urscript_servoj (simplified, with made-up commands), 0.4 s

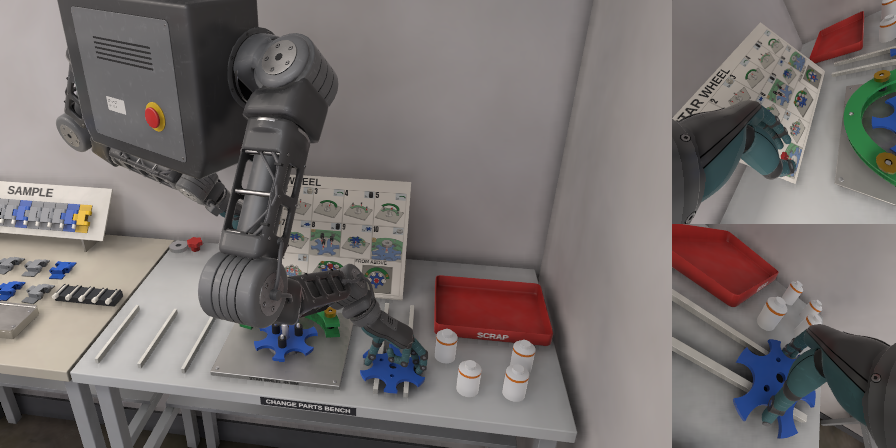R joints -45 12 -4 110 -37 -59 92, 198 -354 18, 0 -1 -100, 47 -88 0, 93, tips 15 -8 124, 23 99 126, 6 102 125, -10 40 66. L joints 10 49 -84 131 -21 -69 73, 220 80 141, 0 0 -100, -94 34 0, 25, tips 15 -27 124, 23 -67 126, 7 -67 126, -10 -40 66. Torso joints 639. Base. Camera -622 -822 860, 70 53 -48, 60 -80 0
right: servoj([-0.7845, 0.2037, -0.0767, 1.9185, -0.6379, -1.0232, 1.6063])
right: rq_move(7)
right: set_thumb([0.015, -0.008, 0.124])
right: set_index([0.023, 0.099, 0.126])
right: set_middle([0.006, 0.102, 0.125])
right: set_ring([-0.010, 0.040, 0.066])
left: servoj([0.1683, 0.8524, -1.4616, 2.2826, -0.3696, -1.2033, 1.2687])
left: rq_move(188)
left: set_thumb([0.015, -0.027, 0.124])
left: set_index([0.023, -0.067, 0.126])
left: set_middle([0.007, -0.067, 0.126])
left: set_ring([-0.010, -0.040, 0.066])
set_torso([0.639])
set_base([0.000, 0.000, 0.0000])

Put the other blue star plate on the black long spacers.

right: servoj([-0.7768, 0.2009, -0.0774, 1.8990, -0.6445, -1.0134, 1.6130])
right: rq_move(17)
right: set_index([0.024, 0.103, 0.125])
right: set_middle([0.006, 0.094, 0.125])
right: set_ring([-0.010, 0.040, 0.065])
set_base([0.000, 0.000, -0.0002])
